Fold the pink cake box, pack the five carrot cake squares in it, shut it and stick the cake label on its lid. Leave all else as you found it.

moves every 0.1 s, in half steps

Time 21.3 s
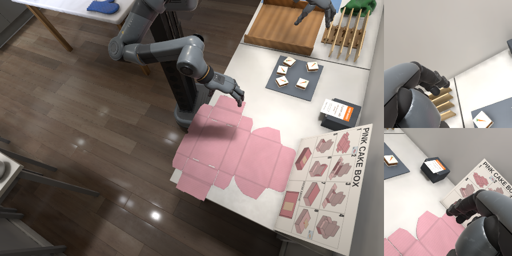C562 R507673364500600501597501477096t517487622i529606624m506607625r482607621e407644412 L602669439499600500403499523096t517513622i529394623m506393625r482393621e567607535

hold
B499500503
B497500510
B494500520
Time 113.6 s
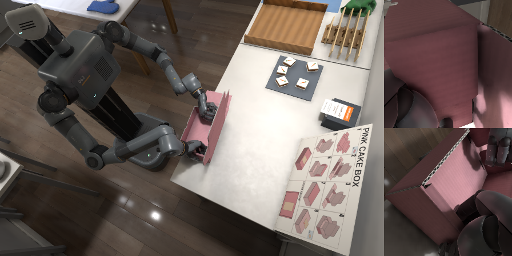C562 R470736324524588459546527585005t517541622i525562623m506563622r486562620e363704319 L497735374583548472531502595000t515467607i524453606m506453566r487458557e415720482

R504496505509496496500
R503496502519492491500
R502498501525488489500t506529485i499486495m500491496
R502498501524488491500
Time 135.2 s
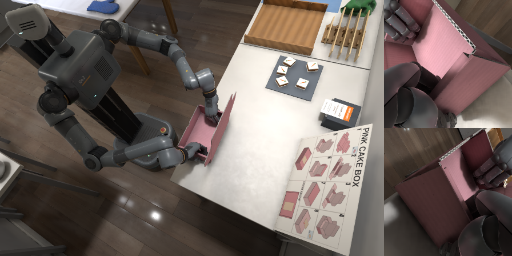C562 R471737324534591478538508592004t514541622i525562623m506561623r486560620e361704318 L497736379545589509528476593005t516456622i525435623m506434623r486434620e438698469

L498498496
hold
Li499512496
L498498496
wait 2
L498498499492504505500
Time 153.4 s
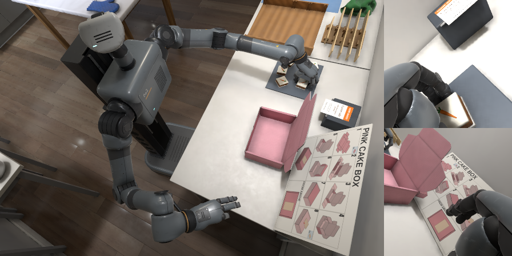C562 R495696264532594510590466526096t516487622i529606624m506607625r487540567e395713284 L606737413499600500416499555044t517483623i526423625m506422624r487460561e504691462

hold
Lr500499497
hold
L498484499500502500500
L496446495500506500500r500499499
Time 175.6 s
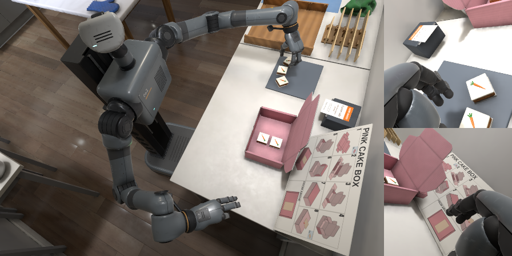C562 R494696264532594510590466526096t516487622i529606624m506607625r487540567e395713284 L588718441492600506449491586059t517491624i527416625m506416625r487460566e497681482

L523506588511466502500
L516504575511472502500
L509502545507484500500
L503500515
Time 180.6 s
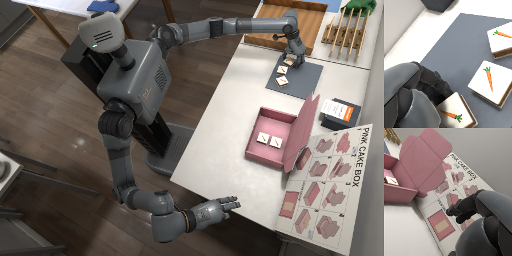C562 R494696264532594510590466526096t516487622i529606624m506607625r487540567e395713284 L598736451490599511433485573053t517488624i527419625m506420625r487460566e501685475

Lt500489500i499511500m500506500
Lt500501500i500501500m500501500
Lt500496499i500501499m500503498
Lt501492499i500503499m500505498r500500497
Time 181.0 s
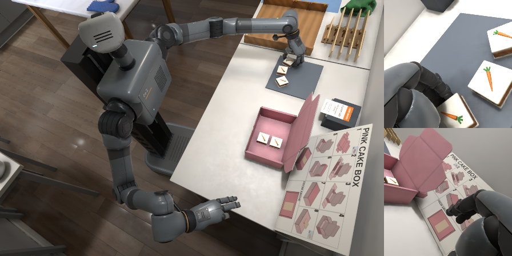C562 R494696264532594510590466526096t516487622i529606624m506607625r487540567e395713284 L598736451490599511433485573047t517486624i526423625m506424625r487460566e501685475

Lm500504499
Lt501491499i500504499m500505499r500500497
Lr500500497
Li500504500r500500497
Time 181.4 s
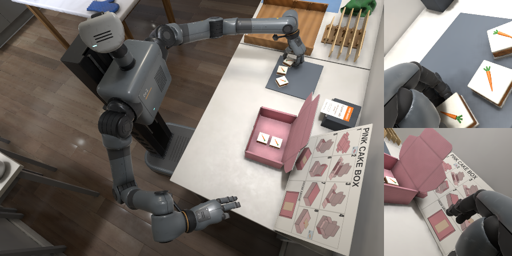C562 R494696264532594510590466526096t516487622i529606624m506607625r487540567e395713284 L598736452490599511433485573045t517485623i526424624m506424625r487460563e501685475

Lr500500497
hold
Lr500499497
hold
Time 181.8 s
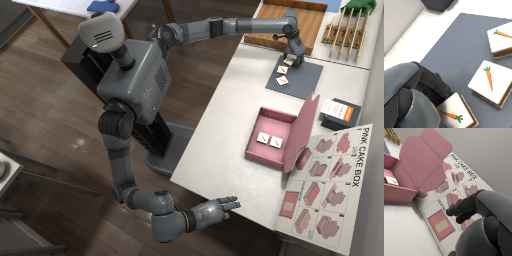C562 R494696264532594510590466526096t516487622i529606624m506607625r487540567e395713284 L598736452490599511433485573045t517485623i526424625m506424625r487460559e501685475

hold
L498492499t500492499r500499499
L493456491500504500500
L487422478500510500500
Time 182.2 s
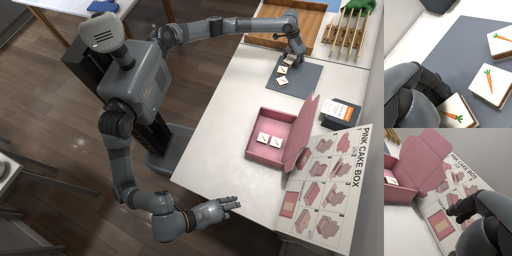C562 R495696264532594510590466526096t516487622i529606624m506607625r487540567e395713284 L598733451490599511434485574045t517485623i526424625m506424625r487458557e501684476

L476430446500524500500
L465458414500538500500
L459480399499544502500e509498489
L459484397499546502500
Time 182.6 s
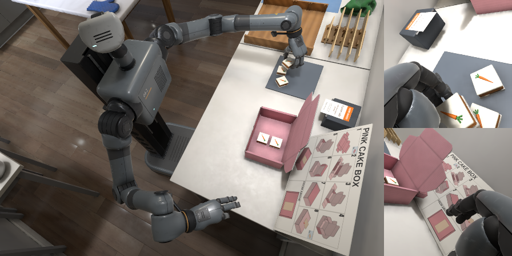C562 R494696264532594510590466526096t516487622i529606624m506607625r487540567e395713284 L591722435494599513454486588045t517485623i526424625m506424625r487458557e501682476

L458482398499544502500
L460482395500544500500
L461482396500546500500
L463482397499546502500
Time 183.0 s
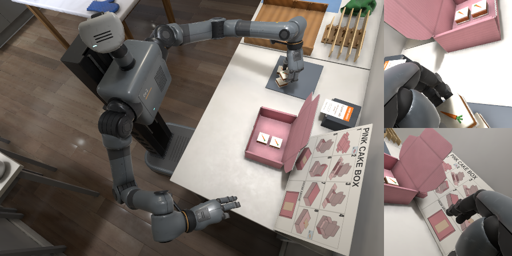C562 R494696264532594510590466526096t516487622i529606624m506607625r487540567e395713284 L582718413498599515486485598045t517485623i526424625m506424625r487458557e505682469

L464482400499544502500
L467484399500542500500
L469488398500536500500
L471494395499530502500
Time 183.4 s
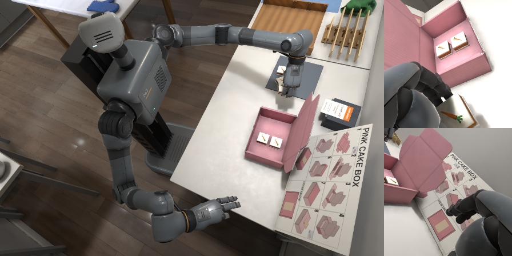C562 R494696264532594510590466526096t516487622i529606624m506607625r487540567e395713284 L575715391503599515517485597045t517485623i526424625m506424625r487458557e510681456

L477500394499526502500
L482502397500520500500
L481502394500518500500
L480506396498518499500
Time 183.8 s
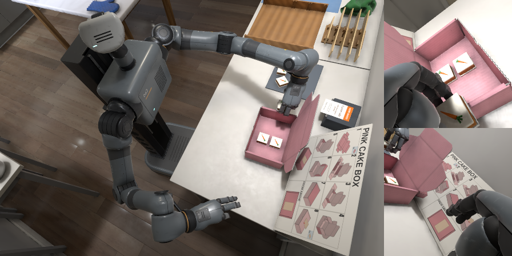C562 R495696264532594510590466526096t516487622i529606624m506607625r487540567e395713284 L570715368504599514533485593045t517485623i526424625m506424625r487458557e513679438

L483524411499516497500
L487546432499512497500
L493568461
L498580487
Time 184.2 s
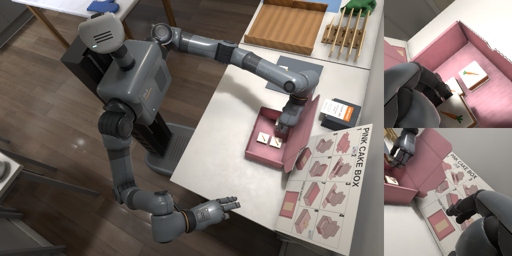C562 R494696264532594510590466526096t516487622i529606624m506607625r487540567e395713284 L567725353506599513541485590045t517485623i526424625m506424625r487458557e511679424

L502574501500500500500e492518490
L501558503e495510492
L500530500
hold
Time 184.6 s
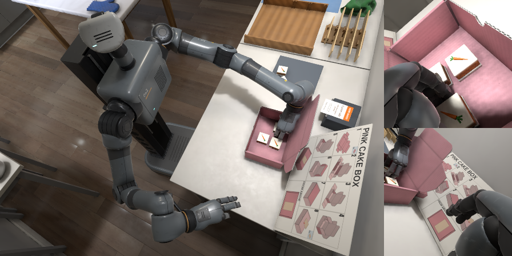C562 R495696264532594510590466526096t516487622i529606624m506607625r487540567e395713284 L567737353506599514542485590045t517485623i526424625m506424625r487458557e510682422

hold
hold
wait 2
L499500502
Lt501494500i500503500m500503500r500499499
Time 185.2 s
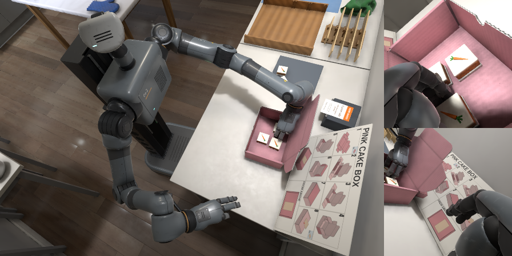C562 R495696264532594510590466526096t516487622i529606624m506607625r487540567e395713284 L567737353506599513541485590045t517485623i526424625m506424625r487458557e510682422

L500500500t500498500i500501500m500501500r500499500
Lt500501500i500499500m500499500r500501500
L501498498t500501500i500499500r500501501
Lt500502500i500498500m500498500
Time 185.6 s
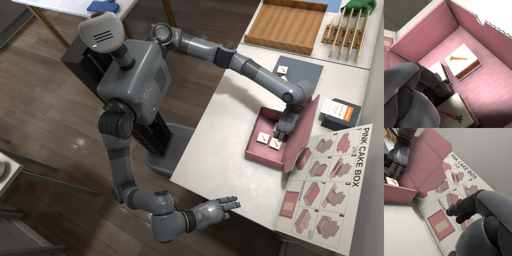C562 R495696264532594510590466526096t516487622i529606624m506607625r487540567e395713284 L567737353506599513541485590047t517486624i526423625m506423625r487458557e510682422

Lt500502500i500497500m500497500
Lt500505500i501493500m500493500r500500501
Lt500504500r500501505
Lt500502500r500502506
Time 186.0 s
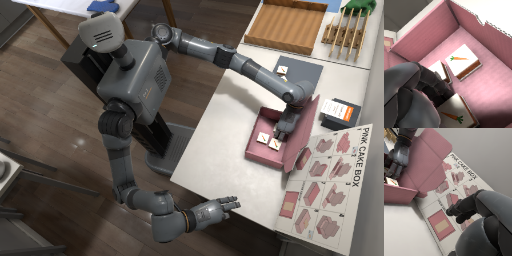C562 R494696264532594510590466526096t516487622i529606624m506607625r487540567e395713284 L567737353506599513541485590058t517491624i527417625m506417625r487459559e510682422

Lr500501506
Lr500500504
Lr500500503
hold
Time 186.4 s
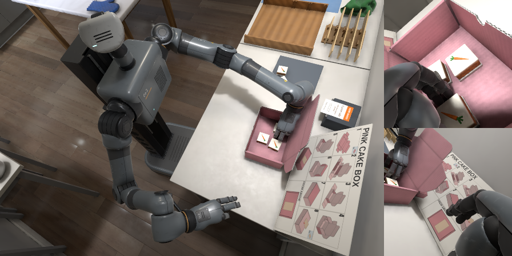C562 R494696264532594510590466526096t516487622i529606624m506607625r487540567e395713284 L567737353506599513541485590059t517491624i527415625m506416625r487460566e510682422

hold
L500494500
L498458499
L500418500
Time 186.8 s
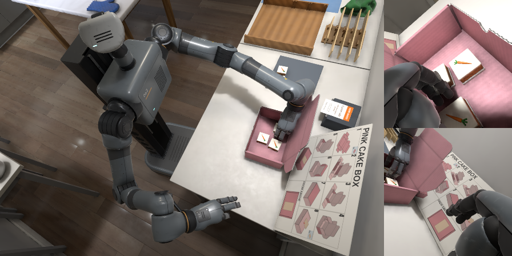C562 R495697264532594510590466526096t516487622i529606624m506607625r487540567e395713284 L567731352506599513541485590059t517491624i527415625m506416625r487460566e510681423

L500404512500498500500
L501418526500496500500
L509448559500492500500i500501500
L517480589499490502500
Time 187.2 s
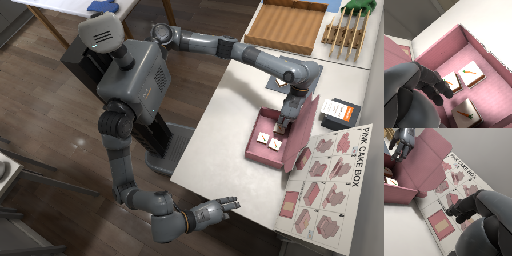C562 R494697264533594510590466526096t516487622i529606624m506607625r487540567e395713284 L568716361506599514538485591059t517491624i527416625m506416625r487460566e513678431

L519494602501488503500
L518496603502488501500
L517496601500486500500e490506580
L517496598500484500500
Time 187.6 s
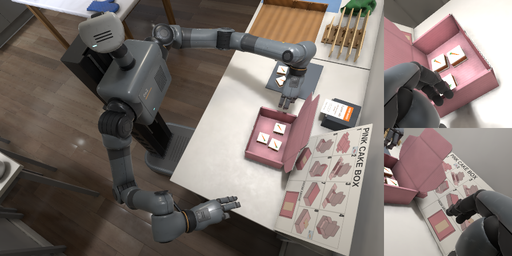C562 R495696264532594510590466526096t516487622i529606624m506607625r487540567e395713284 L572716381505599514530485594059t517491624i527416625m506416625r487460566e512680448

L516496600502478501500
L517498598501474503500
L516502600499468502500
L516506600500462500500
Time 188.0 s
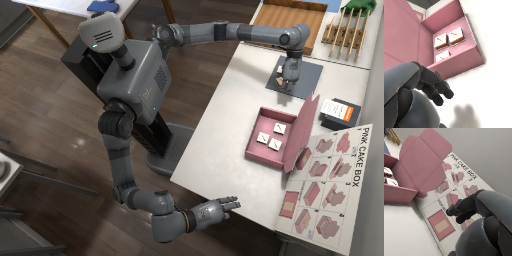C562 R495696264532594510590466526096t516487622i529606624m506607625r487540567e395713284 L576716405501599514507486599059t517491624i527416625m506416625r487460566e508682463

L513510600500460500500
L511512599500462500500
L512510590500466500500
L512508574500470500500e475492543
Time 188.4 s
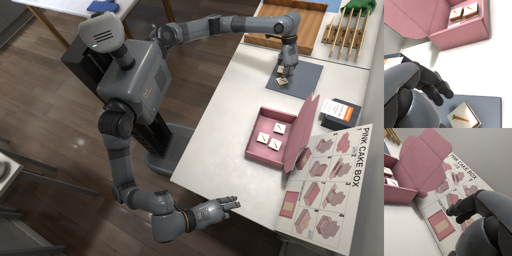C562 R495696264532594510590466526096t516487622i529606624m506607625r487540567e395713284 L579718425497599514479486597059t517491624i527416625m506416625r487460566e500683477

L506504541502482501500
L501500514
L500500500
hold
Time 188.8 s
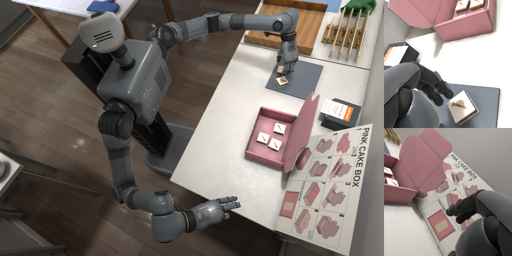C562 R495696264532594510590466526096t516487622i529606624m506607625r487540567e395713284 L579718429496599514474485596059t517491624i527416625m506416625r487460566e499682480

hold
hold
hold
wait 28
L507524476
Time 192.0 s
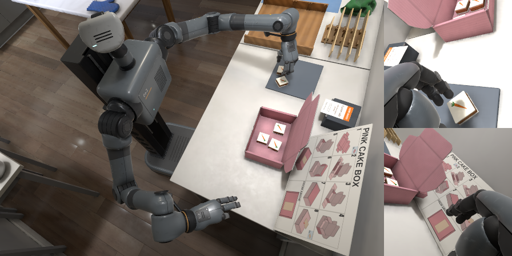C562 R494696264532594510590466526096t516487622i529606624m506607625r487540567e395713284 L580718428496599514474485596059t517491624i527416625m506416625r487460566e499682480

L513550454
L515560455500498500500
L511558469
L504556486
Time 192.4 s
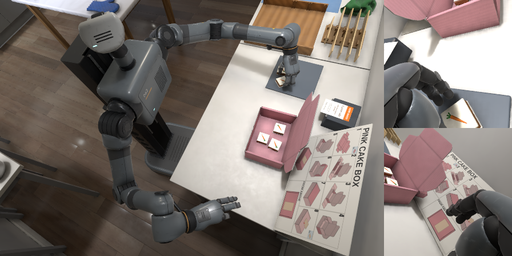C562 R495697264532594510590466526096t516487622i529606624m506607625r487540567e395713285 L582731420495599514474485595059t517491624i527416625m506416625r487460566e501687473

L499550497
L498530499
L498510499
hold
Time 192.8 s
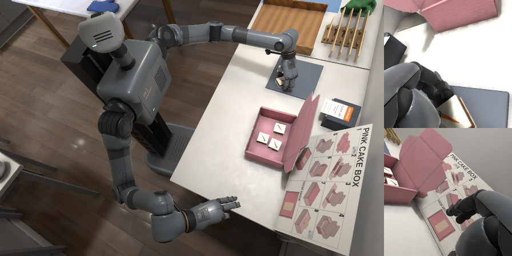C562 R494696264532594510590466526096t516487622i529606624m506607625r487540567e395713284 L582736419496599514474485595058t517491624i527417625m506416625r487460566e500689472

Li500499500
hold
Li500498499
Lt500495500i500503500m500505500
Lt500490500i499509500m500510500
Lt500488500i499512500m500512500
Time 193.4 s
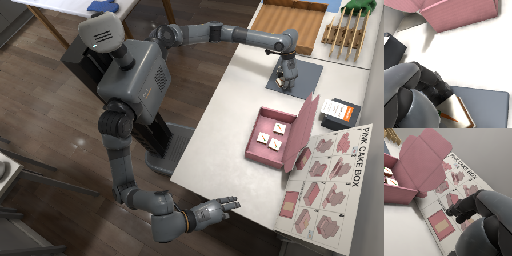C562 R494696264532594510590466526096t516487622i529606624m506607625r487540567e395713285 L582737419496599514474486595047t517485624i526422625m506422625r487460566e500689473

Lt500498500i500501500m500501500
Lt501496500i500499500m500500499r500500499
Lt501492499i500500499m500501499r500500497
Lt501493499
Lt500492499i500504500m500505499r500500497
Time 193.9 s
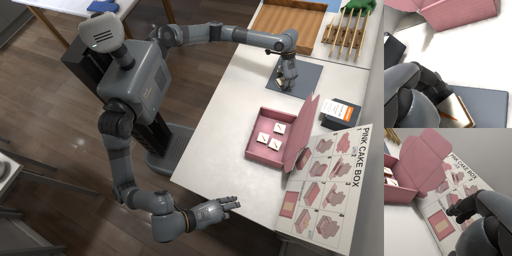C562 R494696264532594510590466526096t516487622i529606624m506607625r487540567e395713284 L582737419496599514474485595046t517484624i526422624m506422625r487460564e500689473

Li500505500r500500497
Lr500500497
Lm500505499r500500497
hold
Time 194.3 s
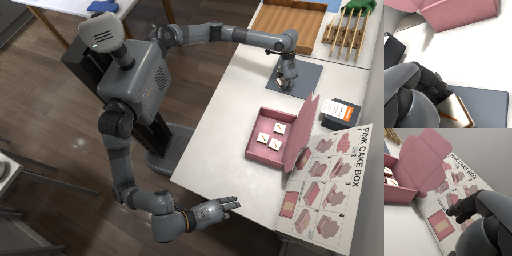C562 R494696264532594510590466526096t516487622i529606624m506607625r487540567e395713284 L582737419496599514474485595045t517484624i526422625m506423625r487460560e500689473

Lr500499497
hold
L500484500
L500446496500502500500r500499499
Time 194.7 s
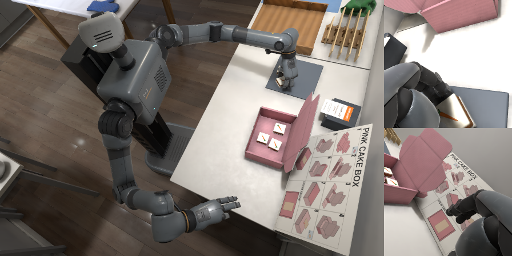C562 R495696264532594510590466526096t516487622i529606624m506607625r487540567e395713284 L582734419495599514474485595045t516484624i526422625m506423625r487459558e500689473

L495418481500512500500
L483428450500528500500
L477450424500542500500
L477462412500548500500
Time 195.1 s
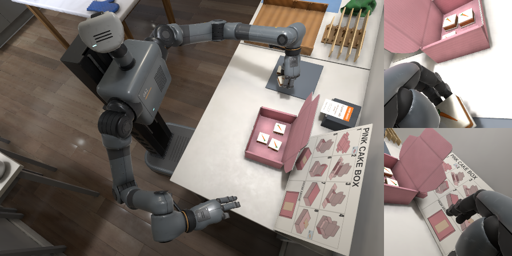C562 R494696264532594510590466526096t516487622i529606624m506607625r487540567e395713284 L578720408500599515497485599045t516484624i526422625m506423625r487458557e505684468

L477468410500550500500
L470476408500546500500
L462482410500536500500
L454486413500526500500
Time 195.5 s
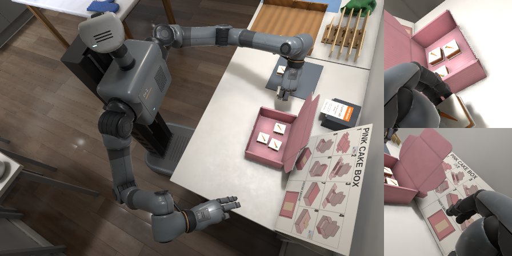C562 R494696264532594510590466526096t516487622i529606624m506607625r487540567e395713284 L571715388504599514527485595045t516484624i526422625m506423625r487458557e510682455

L448492416500518500500
L444500414499514502500e504506470
L446504415499512502500
L447504413500510500500
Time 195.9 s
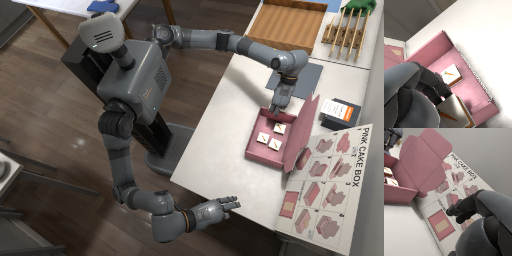C562 R495696264532594510590466526096t516487622i529606624m506607625r487540567e395713284 L559715370505599514537485592045t516484624i526422625m506423625r487458557e511683448

L452516420500508500500
L467542446498506499500
L481566470497504501500
L493576489
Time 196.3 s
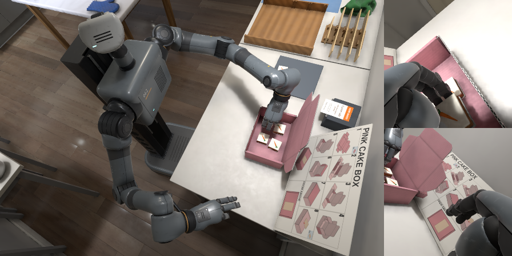C562 R494696264532594510590466526096t516487622i529606624m506607625r487540567e395713284 L553726359505599513541486590045t516484624i526422625m506423625r487458557e510687441

L501570498
L503560499
L500544500
L499524502
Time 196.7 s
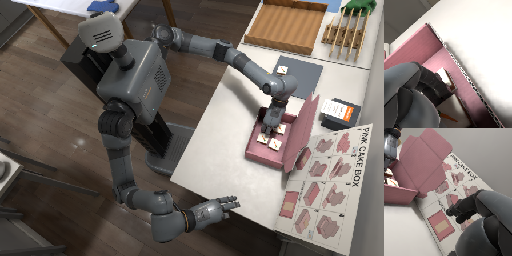C562 R494696264533594510590466526096t516487622i529606624m506607625r487540567e395713284 L553735359506599511541487590045t516485624i526424625m506425624r487458557e508692441

hold
L501514498
hold
hold
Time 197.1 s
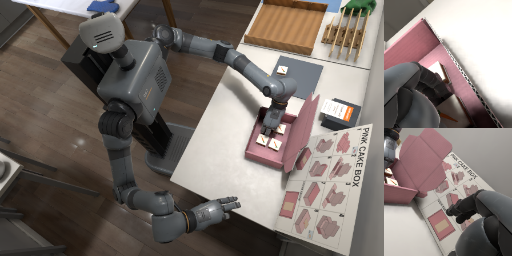C562 R495697264532594510590466526096t516487622i529606624m506607625r487540567e395713284 L553738359505599513541486590045t516485624i526423625m506424624r487458557e508693441

L499498502501500498500
L499498502
L499496502
hold
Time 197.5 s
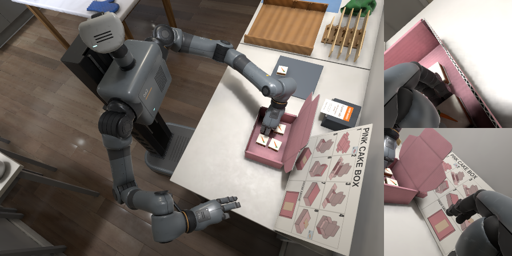C562 R495696264532594510590466526096t516487622i529606624m506607625r487540567e395713284 L553737359506599513541485590045t516485624i526423625m506424624r487458557e508693441

hold
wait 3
Lt501493500i500502500m500502500r500499500
Lt500498500i500501500m500501500
Lt500501500i500499500m500499500r500501500
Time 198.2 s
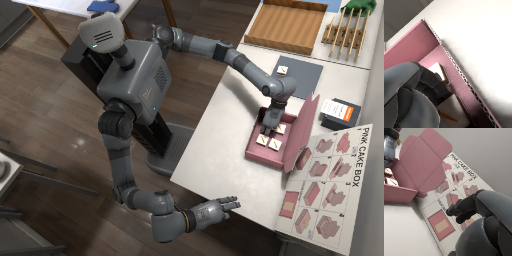C562 R494696264532594510590466526096t516487622i529606624m506607625r487540567e395713284 L553737359506599513541485590046t516485624i526423625m506423625r486457557e508692441

Lt500502500i500499500r500501500
Lt500502500i500498500m500498500
Lt500502500i500497500m500498500
Lt500505500i501494500m500494500r500500501
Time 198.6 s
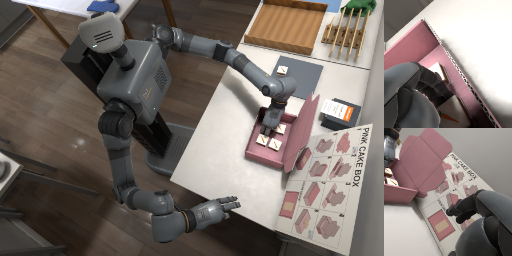C562 R494696264532594510590466526096t516487622i529606624m506607625r487540567e395713284 L553737359506599513541485590051t516488624i527420625m506421625r487458557e508692441

Lt500504500r500501505
Lr500502506
Lr500501506
Lt501500500r500500505
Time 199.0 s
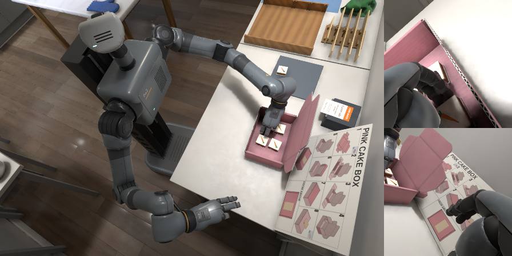C562 R495696264532594510590466526096t516487622i529606624m506607625r487540567e395713284 L553737359506599513541485590059t516491624i527416625m506416625r487460564e508692441

hold
Lr500500502
hold
L501492498
L501456498
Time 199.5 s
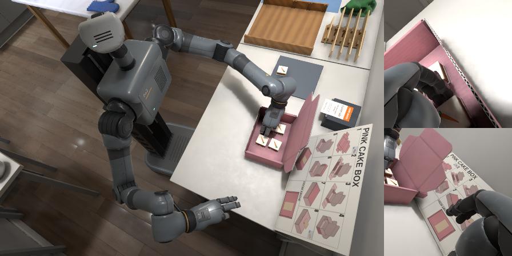C562 R495696264532594510590466526096t516487622i529606624m506607625r487540567e395713284 L553736359506599513541485590059t517491624i527416625m506416625r487460566e508692441

L500418500
L505404512500498500500
L513414529500492500500
L533446554497482501500e505478538
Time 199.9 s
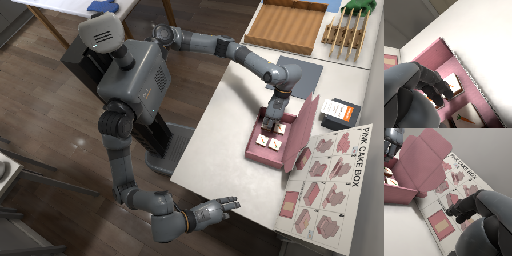C562 R494696264533594510590466526096t516487622i529606624m506607625r487540567e395713284 L554718362506599513538485591059t517491624i527416625m506416625r487460566e511686443

L549480575497474501500e497490552
L554494585498472499500e494494554
L553492587498470499500
L549494587498468499500
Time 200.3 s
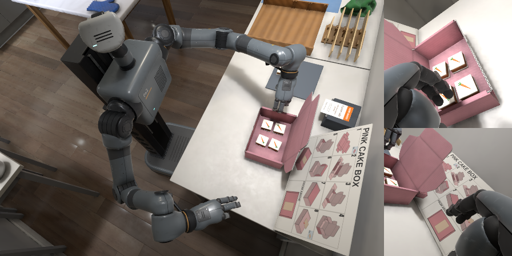C562 R495696264532594510590466526096t516487622i529606624m506607625r487540567e395713285 L565715379504599512519487597059t517491624i527416625m506416625r487460566e509684455

L544496591497464498500
L536500596497456498500
L527502600497448498500
L517502598494440499500
